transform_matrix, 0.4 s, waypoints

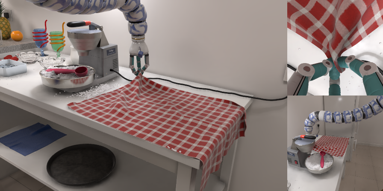R 853 -221 57, 11 0 -99, -18 98 -2, 0, tips 0 -5 147, 9 7 147, -5 2 145. Camera -137 -893 406, 78 51 -36, 56 -83 3
matrix: -0.978 -0.176 0.109 0.853 -0.177 0.984 -0.004 -0.221 -0.107 -0.023 -0.994 0.057; gripper: 0.000; thumb: 0.000 -0.005 0.147; index: 0.009 0.007 0.147; middle: -0.005 0.002 0.145

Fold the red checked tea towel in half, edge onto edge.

matrix: -0.979 -0.175 0.106 0.852 -0.176 0.984 -0.001 -0.222 -0.104 -0.020 -0.994 0.056; gripper: 0.048; thumb: 0.000 0.028 0.121; index: -0.029 -0.017 0.109; middle: 0.029 -0.016 0.110
